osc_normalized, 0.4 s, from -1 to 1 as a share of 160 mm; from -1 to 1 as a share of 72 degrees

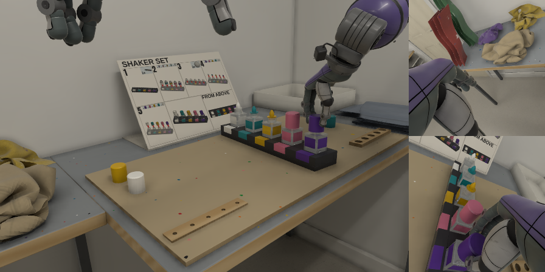R 414 -227 119, 0 2 -100, 69 -72 -2, 28, tips 14 25 124, 24 68 125, 7 69 125, -10 42 56. L 431 330 331, 0 1 -100, -94 -34 0, 96, tips 15 12 123, 21 -106 124, 4 -106 125, -13 -107 122. Base. Camera 260 528 318, 51 -81 -30, -85 -52 -5

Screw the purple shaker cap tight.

[-0.004, 0.001, 0.000, -0.007, 0.000, -0.633, 0.72, 0.004, 0.006, -0.002, 0.000, 0.000, 0.000, 0.000, 0.000, 0.000, 0.000, 0.000, 0.000, 0.000, 0.000, 0.000, 0.000, 0.000, 0.000, -1.00, 0.000, 0.000, 0.000, 0.000, 0.000, 0.000, 0.000, 0.000, 0.000, 0.000, 0.000, 0.000, 0.000, 0.000, 0.000]
